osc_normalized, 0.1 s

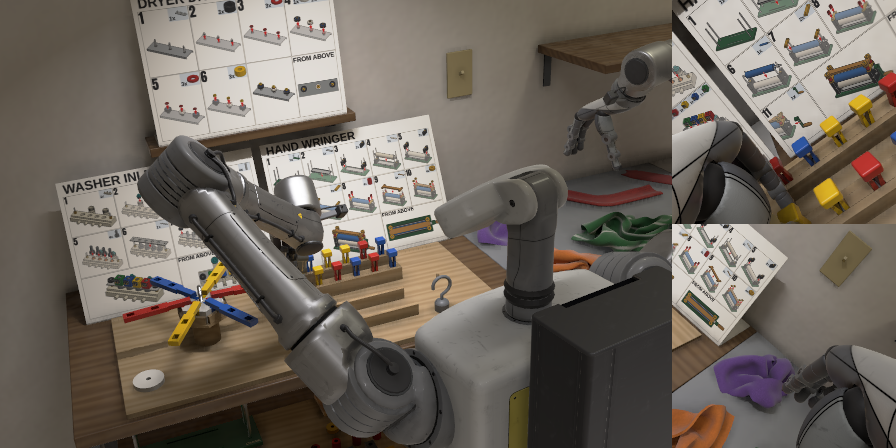R 460 -513 250, 0 0 -100, 100 0 0, 104, tips 9 -10 133, 25 112 135, 7 113 135, -11 113 131. L 658 83 83, 0 0 -100, -99 13 0, 4, tips 16 -36 134, 17 -64 135, 7 -47 78, -11 -44 69. Base. Camera -627 596 826, 82 -39 -42, -46 -89 -8

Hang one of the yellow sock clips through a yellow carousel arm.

[0.000, 0.000, 0.000, 0.000, 0.000, 0.000, -1.00, 0.000, 0.000, 0.000, 0.000, 0.000, 0.000, 0.000, 0.000, 0.000, 0.000, 0.000, 0.000, 0.001, 0.000, 0.061, 0.000, 0.000, 0.000, 1.00, 0.000, 0.000, 0.000, 0.000, 0.008, -0.001, 0.000, 0.000, 0.000, 0.000, 0.000, -0.015, 0.000, 0.000, 0.000]
